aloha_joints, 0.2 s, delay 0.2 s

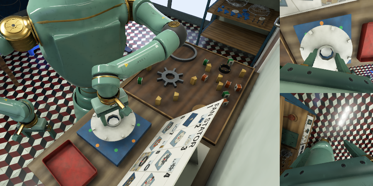R joints 75 83 -122 133 -158 63 -99, 247 -350 664, 0 0 -100, -50 -87 0, 110. L joints 109 3 -94 86 129 -105 116, 483 -50 907, 0 0 -100, 1 -100 0, 57. Torso joints 226. Base. Camera 863 -155 1491, -57 33 -75, 48 88 1
[1.894, 0.059, -1.644, 1.497, 2.243, -1.826, 2.021, 0.52, 1.313, 1.444, -2.122, 2.320, -2.755, 1.103, -1.720, 1.00, 0.226, 0.000, 0.000, 0.000]

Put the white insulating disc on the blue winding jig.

[1.878, 0.058, -1.650, 1.498, 2.223, -1.814, 2.017, 0.42, 1.313, 1.444, -2.122, 2.320, -2.755, 1.103, -1.720, 1.00, 0.226, 0.000, 0.000, 0.000]
